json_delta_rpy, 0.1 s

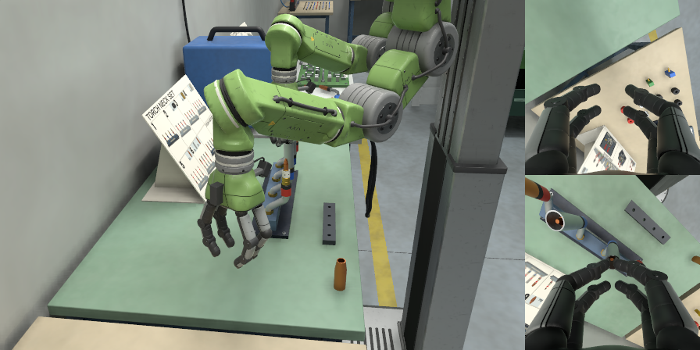R 331 34 218, 3 1 -100, -61 79 -1, 5, tips 18 -11 146, 18 10 146, -18 11 147, -18 -11 146. L 370 486 201, 4 7 -100, -86 50 0, 34, tips 18 25 147, 18 -25 146, -18 -25 146, -18 25 146. Base. Camera 230 1089 652, 13 -88 -45, -99 -13 -3

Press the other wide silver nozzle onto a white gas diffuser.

{"right": {"position": {"x": -0.6, "y": -0.4, "z": -0.9}, "grip": 0.05}}
